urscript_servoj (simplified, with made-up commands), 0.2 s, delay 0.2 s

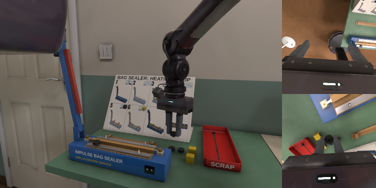R joints 94 50 -124 102 -59 -4 -19, 442 -260 106, 0 0 -100, 35 94 0, 24. L joints 139 44 -132 97 -82 32 133, 494 288 402, 0 0 -100, 0 -100 0, 110. Torso joints 834. Base. Camera -130 -349 341, 92 33 -18, 34 -94 0
right: servoj([1.6465, 0.8693, -2.1667, 1.7820, -1.0340, -0.0640, -0.3318])
right: rq_move(200)
left: servoj([2.4301, 0.7645, -2.3042, 1.6930, -1.4337, 0.5652, 2.3146])
left: rq_move(0)
set_torso([0.834])
set_base([0.000, 0.000, 0.0000])

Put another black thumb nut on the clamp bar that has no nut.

right: servoj([1.6261, 0.8681, -2.1392, 1.7979, -1.0491, -0.0818, -0.6048])
right: rq_move(211)
left: servoj([2.4247, 0.7677, -2.3053, 1.6972, -1.4272, 0.5592, 2.3188])
set_torso([0.837])
set_base([0.000, 0.000, -0.0001])
